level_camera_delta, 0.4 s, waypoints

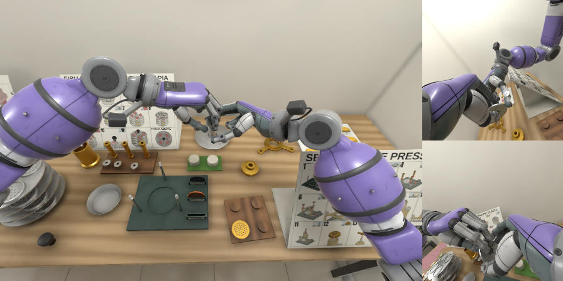R 7 318 324, -89 43 -16, -17 0 98, 49, tips 16 14 124, 23 79 125, 6 78 126, -10 42 58. L -6 305 321, 42 90 7, -89 43 -16, 8, tips 15 -35 124, 24 -58 125, 6 -58 125, -10 -40 66. Base. Head 0 48. Camera 620, 0 74 67, 100 0 0

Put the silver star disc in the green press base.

R500500500500500500485t499506500i500496500m500498500r500500500 L500500500500500500493t500494500i500507500m499503500r500500501 B500500500 E500500
